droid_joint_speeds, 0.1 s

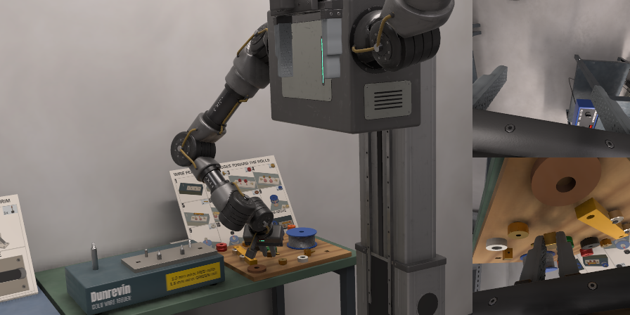R joints 35 34 -123 102 -82 -40 -49, 35 -415 812, -42 -52 -75, 78 -63 0, 15. L joints -13 136 17 108 -72 42 127, 410 481 1386, 0 0 -100, 0 100 0, 110. Torso joints 935. Base. Camera 849 1226 1417, -40 -90 -17, -91 41 -5

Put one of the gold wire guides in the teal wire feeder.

[0.72, 0.14, -0.64, 0.92, 0.31, -0.05, 0.17, 1.00, 0.01, 0.01, 0.01, 0.00, -0.01, 0.01, 0.00, 0.00, -0.005, 0.000, 0.000, 0.00]
